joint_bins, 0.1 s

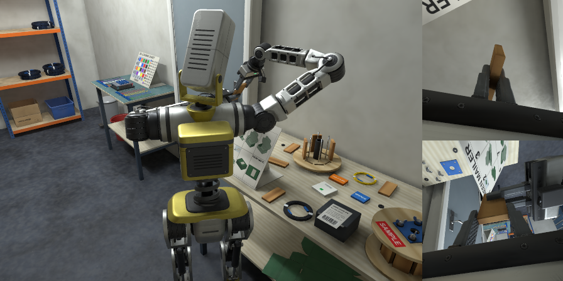R joints 5 123 25 126 125 -58 15, 379 -224 1216, 50 29 -82, -50 86 0, 47. L joints 72 10 -79 114 2 -42 34, 406 -206 1169, 50 -86 0, 71 41 58, 11. Torso joints 439. Base. Camera -932 86 1620, 88 -11 -46, -13 -99 -2

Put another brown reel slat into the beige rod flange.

128 128 128 128 128 128 128 82 128 128 128 128 128 128 128 0 128 128 128 128
